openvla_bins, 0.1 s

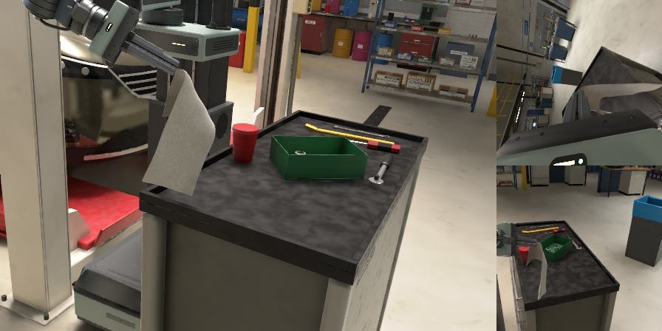R -149 -193 926, 87 46 19, -44 88 -16, 2. Camera 1414, 9 -93 -36

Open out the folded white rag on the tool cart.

128 128 124 135 141 131 0
